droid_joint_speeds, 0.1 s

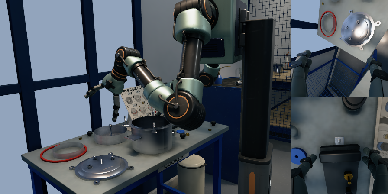R joints 17 20 60 19 -78 5, 487 -406 37, 0 0 -100, 97 -26 0, 109, tips 0 -64 145, 12 63 147, -12 63 147. L joints -12 30 142 19 -90 23, 434 284 320, 58 0 -81, -81 0 -58, 126, tips 0 75 145, 12 -74 147, -12 -74 147. Torso joints 943. Base. Camera -213 1064 556, 49 -85 -20, -87 -49 -4

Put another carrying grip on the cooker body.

[0.00, 0.00, 0.00, 0.00, 0.00, 0.00, 0.30, 0.000, 0.040, 0.000, 0.000, -0.040, 0.000, 0.000, -0.043, 0.000, 0.00, 0.00, 0.00, 0.00, 0.00, 0.00, 0.00, 0.000, 0.000, 0.000, 0.000, 0.000, 0.000, 0.000, 0.000, 0.000, 0.000, 0.000, 0.000, 0.00]
